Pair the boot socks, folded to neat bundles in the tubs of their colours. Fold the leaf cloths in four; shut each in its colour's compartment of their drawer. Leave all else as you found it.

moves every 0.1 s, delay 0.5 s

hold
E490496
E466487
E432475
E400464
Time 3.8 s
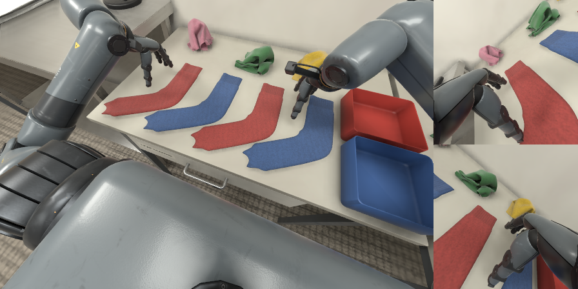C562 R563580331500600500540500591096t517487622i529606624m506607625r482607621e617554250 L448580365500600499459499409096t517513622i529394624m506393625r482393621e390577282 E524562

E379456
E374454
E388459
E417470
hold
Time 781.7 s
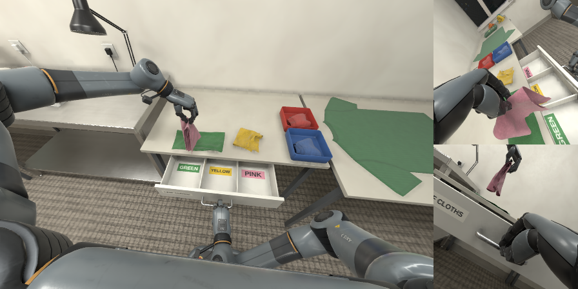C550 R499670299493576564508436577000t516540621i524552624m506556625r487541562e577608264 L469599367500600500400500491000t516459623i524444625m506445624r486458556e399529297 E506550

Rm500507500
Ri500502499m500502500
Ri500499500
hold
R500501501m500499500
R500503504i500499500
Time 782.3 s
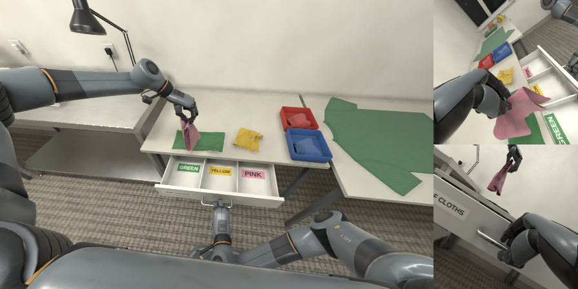C550 R499671298493576564507436577020t517529623i525566625m506565624r487541566e577608264 L469599367500600500400500491000t516459623i524444625m506445624r486458556e399529297 E506550

R499504505501500501500
R498505506
R499504504
hold
R500500500
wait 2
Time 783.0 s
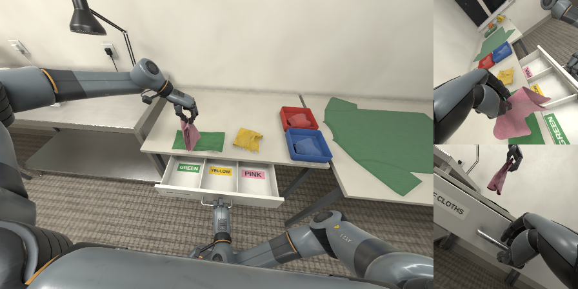C550 R499672300493576565508436576021t517528623i525566624m506566624r487541566e577608264 L469599367500600500400500491000t516459623i524444625m506445624r486458556e399529297 E506550

Rt500505500i500496500m500495500
hold
Ri500496500m500495500
Rt500504500i500496500m500495500
Rt500504500i500496500m500495500
Rt500504500i500495500m500495500
Rt500501500i500499500m500499500
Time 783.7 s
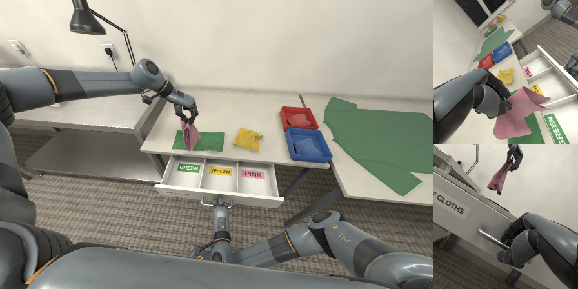C550 R499673301493576565508436576017t517530624i525564625m506563624r487541566e576608264 L469599367500600500400500491000t516459623i524444625m506445624r486458556e399529297 E506550

Rt501513495i499494497m500493496r500500499
Rt503527488i499487494m500487492r500500497
Rt505534482i499482492m500483490
Rr500500497
Rt505532484r500500497
hold
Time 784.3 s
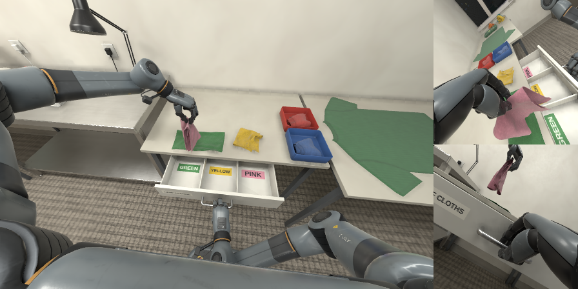C550 R499673301493576565508436576008t517534624i525559625m506558625r487541566e576608264 L469599367500600500400500491000t516459623i524444625m506445624r486458556e399529297 E506550

Rr500500497
hold
R500498497r500501497
R500498495
R499498493
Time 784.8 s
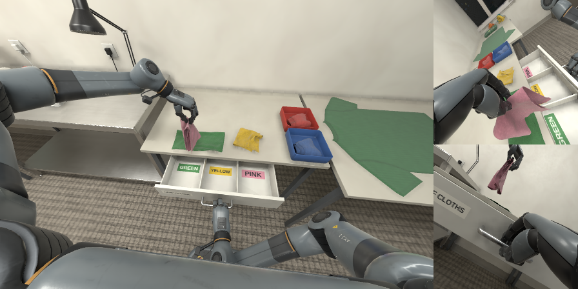C550 R499673301493576565508436576003t517538622i525558624m506556624r487541562e576608264 L469599367500600500400500491000t516459623i524444625m506445624r486458556e399529297 E506550

R499498492r500501498
R499498492
R499498492
R499498492
R499498492
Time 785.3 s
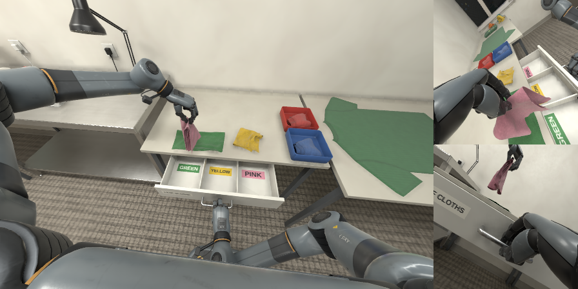C550 R499673301493576565508436576003t517538622i524558624m506556624r487542558e576609263 L469599367500600500400500491000t516459623i524444625m506445624r486458556e399529297 E506550

R499498492
R499498492
R499498492
R499498493
R499498493
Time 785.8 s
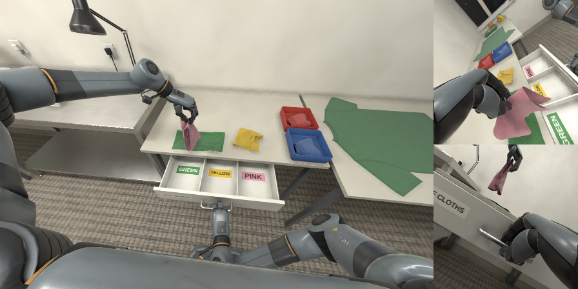C550 R498673298493576565508436576003t516538622i524558624m506556624r486543556e576609262 L469599367500600500400500491000t516459623i524444625m506445624r486458556e399529297 E506550

R499498492
R499498492
R499498492
R499498492
R499498492
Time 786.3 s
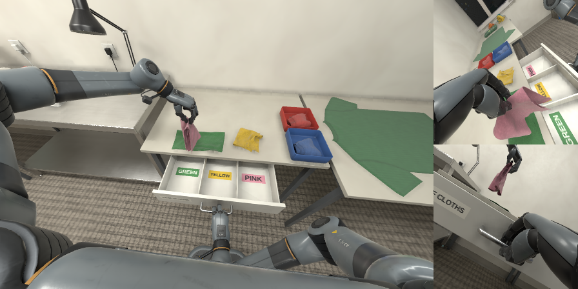C550 R498673294493576565508436576003t516538622i524558624m506556624r486543556e576610261 L469599367500600500400500491000t516459623i524444625m506445624r486458556e399529297 E506550

R499498492
R499498492
R499498492
R499498492
R499498492
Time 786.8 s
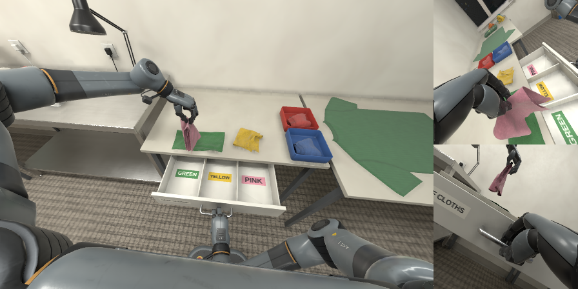C550 R498673291493576565508436576003t516538622i524558624m506556624r486543556e575611259 L469599367500600500400500491000t516459623i524444625m506445624r486458556e399529297 E506550

R499498492
R499498492
R499498492
R499498492
R499498492
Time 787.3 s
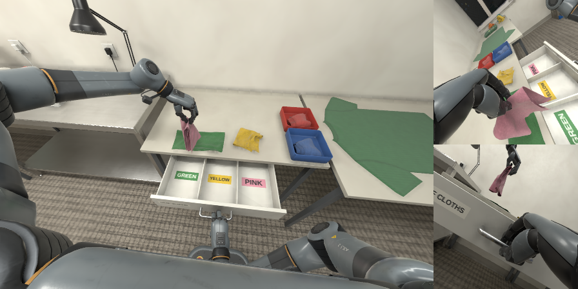C550 R497673288493576565508436576003t516538622i524558624m506556624r486543556e575612258 L469599367500600500400500491000t516459623i524444625m506445624r486458556e399529297 E506550

R499498492
R499498492
R499498492
R499498492
R499498492
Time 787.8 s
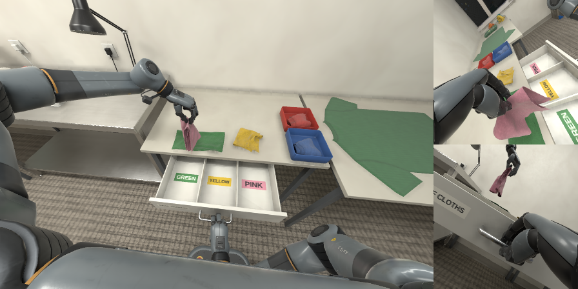C550 R497673285493576565508436576003t516538622i524558624m506556624r486543556e575613256 L469599367500600500400500491000t516459623i524444625m506445624r486458556e399529297 E506550

R499498492
R499498492
R499498492
R499498492
R499498492
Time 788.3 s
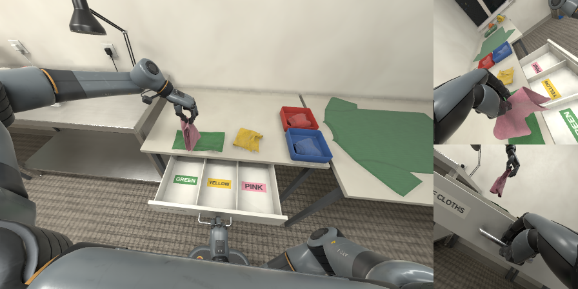C550 R497673282493576565508436576003t516538622i524558624m506556624r486543556e574613254 L469599367500600500400500491000t516459623i524444625m506445624r486458556e399529297 E506550

R499498493
hold
hold
hold
Rt502517493i499491497m500492496
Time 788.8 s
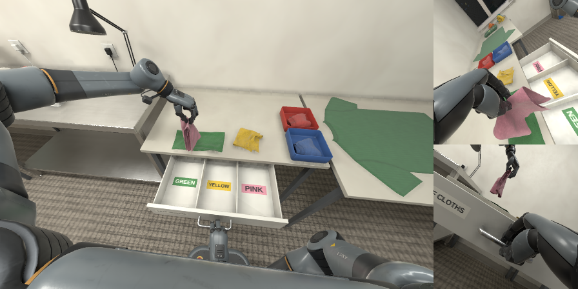C550 R496673279493576565508436576003t516538622i524558624m506556624r486543556e574614253 L469599367500600500400500491000t516459623i524444625m506445624r486458556e399529297 E506550

Rt500499500i500499500m500499500
Ri500501500m500501500
Rt500499500i500501500m500501500
Rt500499499i500502499m500502499
Rt500499499i500502499m500502499
Rt500491500i501509500m500509499r500499504
Rt501490501i501509501m500510500r500498506
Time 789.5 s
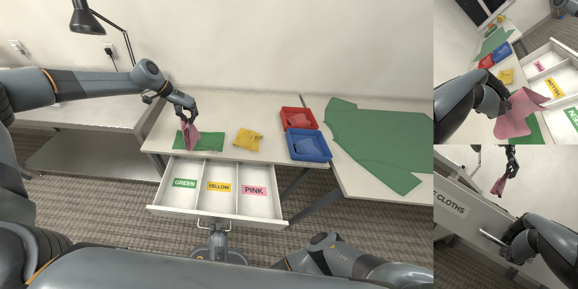C550 R496673278493576565508436576005t516537623i525559624m506557624r486543556e573615252 L469599367500600500400500491000t516459623i524444625m506445624r486458556e399529297 E506550

Rt501493501i501506501m500507501r500498508
Ri500500501m500502501
Ri500499500r500500504
Rm500499500
hold
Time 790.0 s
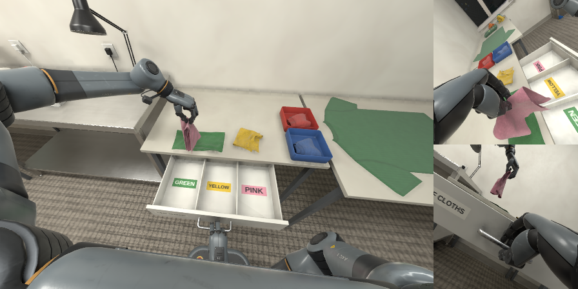C550 R496673278493576565508436576018t516530623i525566624m506564624r487542558e574615252 L469599367500600500400500491000t516459623i524444625m506445624r486458556e399529297 E506550

Rr500500501
hold
R501496496
R501491489e506502488
R502484484e511503480 L501500500
R503476483e515502477
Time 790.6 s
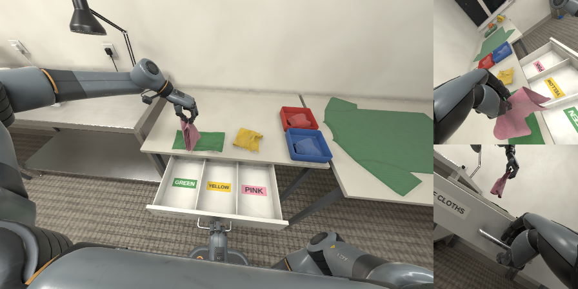C550 R496673278493576565508436576026t517525623i525568625m506568625r487540566e574615252 L469599367500600500400500491000t516459623i524444625m506445624r486458556e399529297 E506550

R503469489499500500500t500499500i500501500m500501500e518499479
R504464497498500500500e522496481
R505461503497499500500i500501500m500502500e523493482
R507460506497499501500t500499500i500501500m500501500e522492484
R507461507498499501500t500499500i500502500m500501500
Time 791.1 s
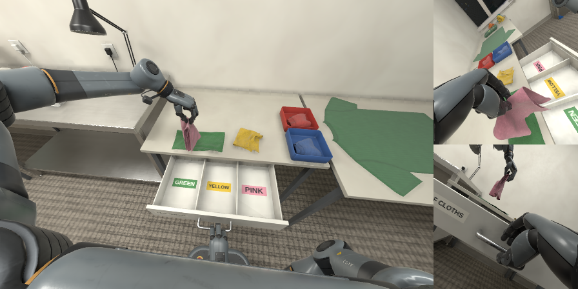C550 R497668273493576565508436576026t517525623i525568625m506568625r487540567e576615248 L469599367500600500400500491000t516459623i524444625m506445624r486458556e399529297 E506550

R507465508498499500500t500499500m500501500
R507472510498499500500t500499500
R509479512498499500500t500499500m500501500 L500500500500499500500
R511484516499498500500t500499500
R513486521499498501500 L500499500500499500500
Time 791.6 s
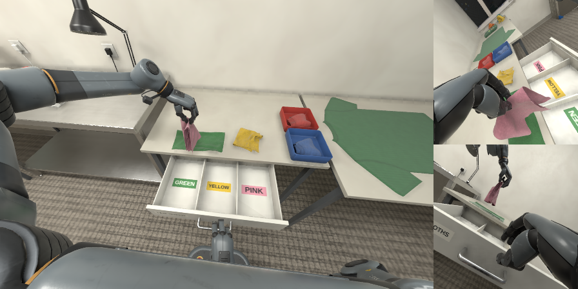C550 R499648272492579560507440580029t517524623i526569625m506570625r487540567e588613238 L469600367500600500400500491000t516459623i524444625m506445624r486458556e399529297 E506550

R515487526499498501500t500499500i500501500m500501500e520481515 L501500500500499499500
R518488530499498500500e522477517 L501500499500499499500
R520489533500498500500t500499500e523474515 L501501499500499499500
R520490535500498500500e523472512 L501500499500499500500
R521491536499498500500t500499500i500501500m500501500e523469511 L501500498500499500500
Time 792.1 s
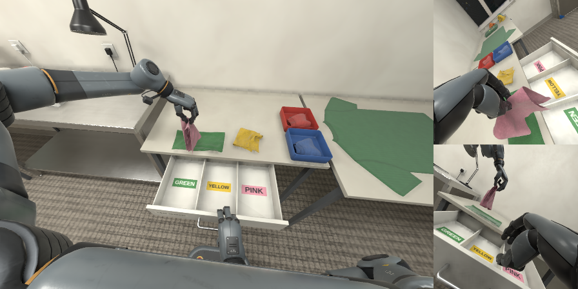C550 R504635279490582557505443582031t517523623i526571625m506571625r487540567e596608240 L469599367500600500401500490000t516459623i524444625m506445624r486458556e399529297 E506550

R523492537499498500500e522467509 L502499499500499499500
R524492536500498500500t500499500e521467506 L502500499500498499500
R524492535500498500500e519466504 L501500499
R524493533499498500500t500499500 L501500498500499500500
R524494530499498500500 L502500498500499499500
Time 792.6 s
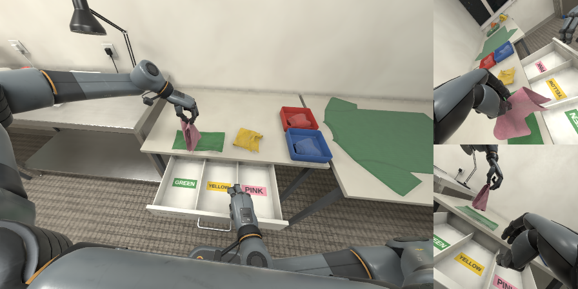C550 R514629296487582555502445583033t517522623i526572625m506572625r487540567e608595248 L470600367501600500401501488000t516459623i524444625m506445624r486458556e398530296 E506550

R525496526499496499500t500499500i500501500m500501500 L502500498500497498500
R527496523499493499500 L502499498501495497500
R530496521499491499500t500499500i500501500m500501500 L504500497502493497500
R533497520498490498500 L506500496502491496500
R535497521498490498500t500498500i500501500m500501500 L508501495502490495500
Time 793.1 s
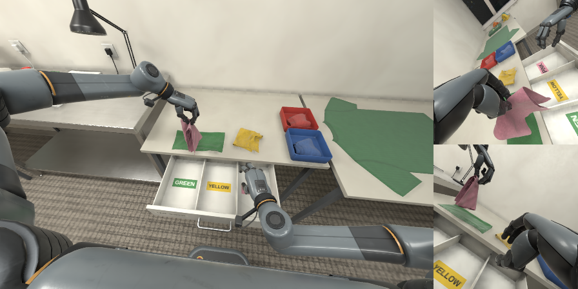C550 R527626315485584553498446584035t517521623i526573625m506573625r487540567e618577251 L471600366502600500401502485000t516459623i524444625m506445624r486458556e398529296 E506550

R537496520498490498500 L510501494502491495500
R537497518498490498500i500501500m500501500e504473489 L511501494502491496500
R534497515498490499500 L512501493501492496500
R530498511497492499500e502491488 L511501494501493496500
R519500506497496498500e502502489
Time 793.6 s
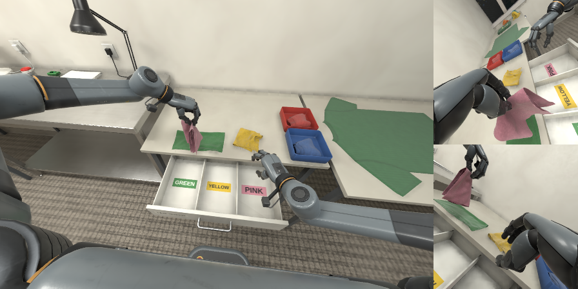C550 R542624327480585548484449585037t516520623i526574625m506574625r487540567e625558246 L473600365508600503404508474000t516459623i524444625m506445624r486458556e395529293 E506550

Re501510491 L501500498e499500499
R499500500e501513491 Le499500499
Re500515491
Re500515490
hold
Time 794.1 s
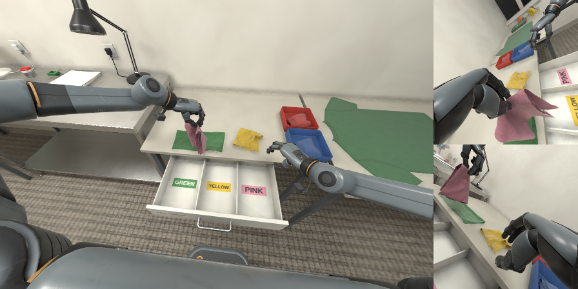C550 R560623335476588541469453583040t516519623i526575625m506575625r487540567e627547239 L479600362514599507410516460000t516459623i524444625m506445624r486458556e392529290 E506550

Re499513492
hold
R502500500500499500500e498519487 L501501499500499499500
R512499504500495499500e494534479 L506501497501496498500
R524500506499493499500 L510501495501494497500
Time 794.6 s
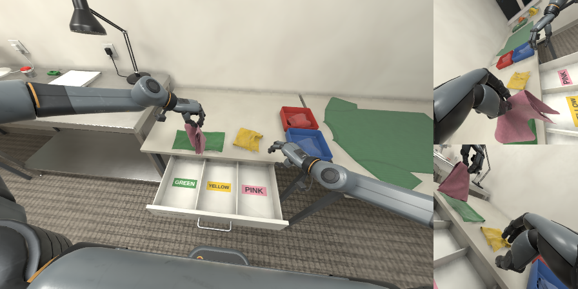C550 R561622335476588540469454583040t516519623i526575625m506575625r487540567e628553234 L479600362515599507410516460000t516459623i524444625m506445624r486458556e392529290 E506550

R531500506498493498500t500499501i500501500m500501500 L513501493502493497500
R530500503498491498500 L514502492502491496500
R527499500498491498500t500499500 L515503491502490495500
R525499497498492497500 L516503490504489496500
R523500495498493496500 L518503489505488496500
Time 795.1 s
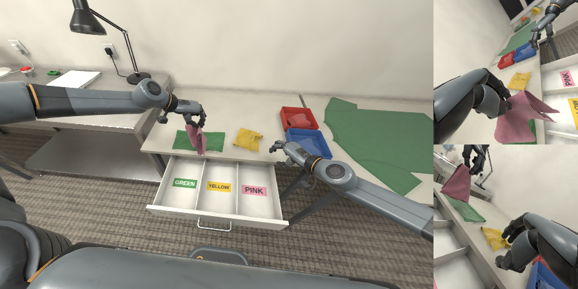C550 R564622336475589539464454581040t516519623i526575625m506575625r487540567e627563227 L481601361516598509412519457000t516459623i524444625m506445624r486458556e392529290 E506550

R523501494497494496500 L520502488505488495500
R522501493497494496500 L520503488505488495500e524477512
R521500493498494496500 L520504489505488496500e523485514
R519501492498494496500 L520505488505487497500e520495515
R518502492497494496500 L521506487505487497500e519503517
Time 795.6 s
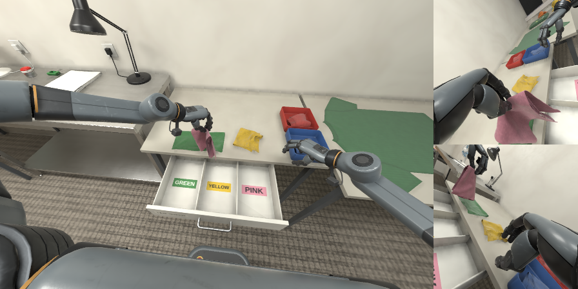C550 R579622336474591531450459576042t516518624i526576625m506576625r487540567e623575220 L489602356521596517423527443000t516459623i524444625m506445624r486458556e394525290 E506550

R517502492497494496500 L523507486505488496500e520512520
R516501493497493496500 L525507486505488496500e521519522
R513502493497493496500 L526507486505488496500e524526523
R512502494498494496500 L525507486505487496500e528527523
R511501495498495497500 L527507485506488496500i499514494e537526522
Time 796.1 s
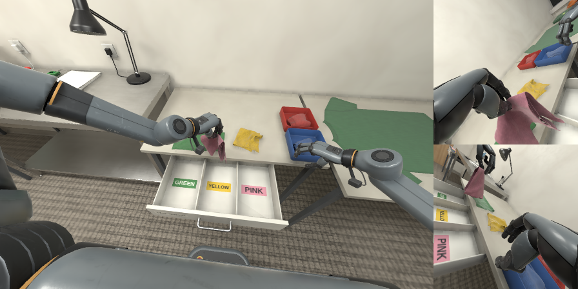C550 R590623332477594524439467572042t516517623i526576625m506576625r487540567e624572220 L500604350523592531440538430000t516459623i524444625m506445624r486458556e405516297 E506550

R509501495498496498500 L529507483506489497500e545525520
R508501496498496498500 L532508482507490498500e549527518
R508500496499496498500 L535510480507490498500e553530515
R507501496499497499500 L536512480507490498500e555536509
R506501497499497499500 L536512481507490498500e555538503
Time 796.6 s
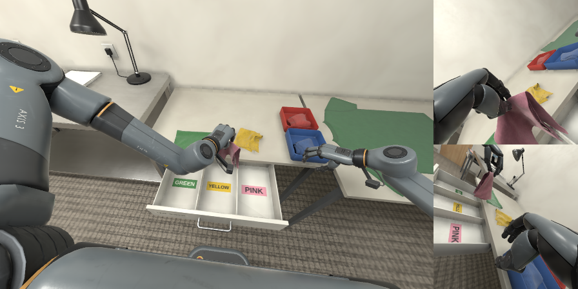C550 R598624328482597518428474565042t516517623i526576625m506576625r487540567e625569221 L513608343521588543461548422000t517459623i524444624m506445624r486458556e417526308 E506550

R505500497499497499500 L533514483507490498500e550535497
R505500497499497499500 L530516486507490498500e545534492
R504500497499497499500 L525518490506492498500e540531488
R502501498499498498500 L520523493505495499500e532528487
R502499499 L515525497504497499500e523524488
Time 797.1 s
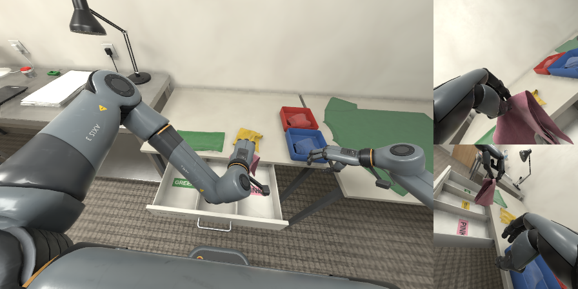C550 R602624326483598514424478561042t516517623i526576625m506576625r487540567e625567222 L531613333515581557478559422000t517459623i524444624m506445623r486458556e443541316 E506550

R502499499499499499500 L511528499503498499500e518522488
R501500499 L507525499502499500500
R500500499500499500500 L505520499502499500500
L502513499e500514495
hold
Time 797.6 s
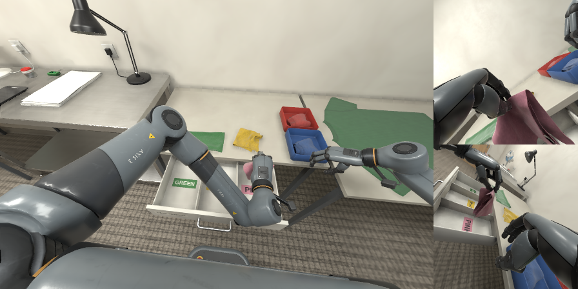C550 R604625324485598512420481557042t516517623i526576625m506576625r487540567e625567224 L544623328508574567490568427000t517459623i524444624m506445623r486458556e466559312 E506550

R500500500
hold
R500500500 L500500500
hold
hold
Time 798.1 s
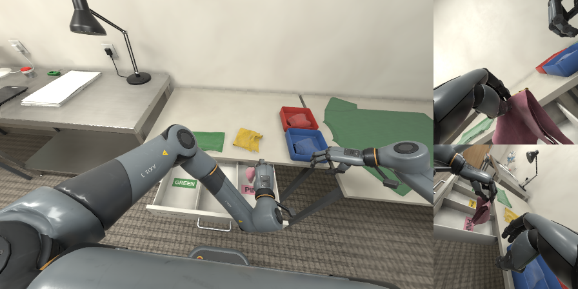C550 R605625324485598511419482556042t516517623i526576625m506576625r487540567e625566224 L547634328507571570492570429000t517459623i524444624m506445623r486458556e473569307 E506550

hold
hold
hold
hold
hold
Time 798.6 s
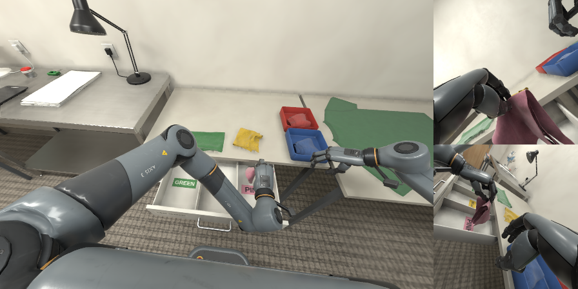C550 R605625324485598511419482556042t516517623i526576625m506576625r487540567e625566224 L547633328507571570492570429000t517459623i524444624m506445623r486458556e472570307 E506550

hold
hold
hold
hold
hold
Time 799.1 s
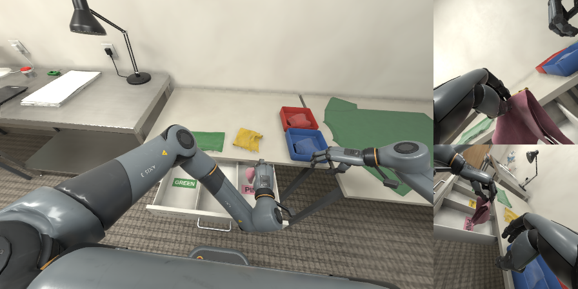C550 R605625324485598511419482556042t516517623i526576625m506576625r487540567e625566224 L547633328507571570492570429000t517459623i524444624m506445623r486458556e472570307 E506550

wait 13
L501500503
L502501507e495505500
L503502511e492509499
L503503513e495507499
L503504513
L503505512
L502506512
L502506511
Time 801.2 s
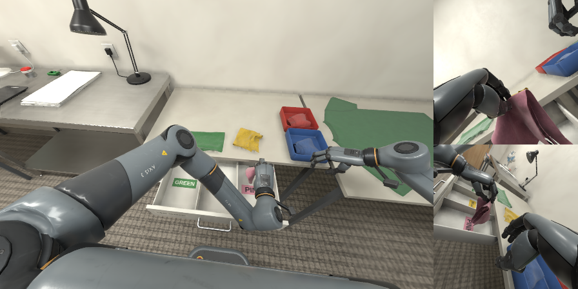C550 R605625324485598511419482556042t516517623i526576625m506576625r487540567e625566224 L548634329507571570492570429000t517459623i524444624m506445623r486458556e472571307 E506550

L502506510
L501507510
L501509509
L501511509e496512495
L501511507e496514494
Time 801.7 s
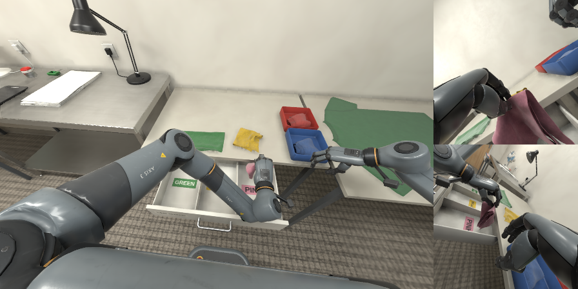C550 R605625324485598511419482556042t516517623i526576625m506576625r487540567e625566224 L549636336507571570492570429000t517459623i524444624m506445623r486458556e471573306 E506550

L499512505e499509495
L499512500499501500500
L500511496498500500500
L500510492498500500500
L499510490498500500500
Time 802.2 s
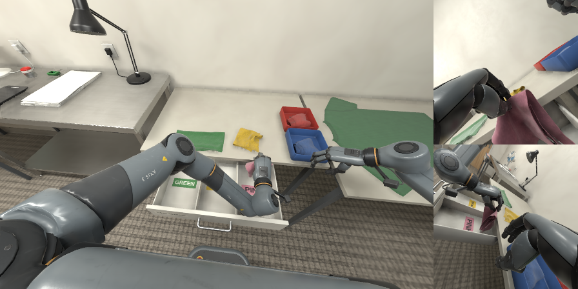C550 R605625324485598511419482556042t516517623i526576625m506576625r487540567e625566224 L550641341507571570492570429000t517459623i524444624m506445623r486458556e471576304 E506550

L498509490497500500500
L498508491496500500500
L498507490496500500500
L498507489497500500500
L499506490497500500500
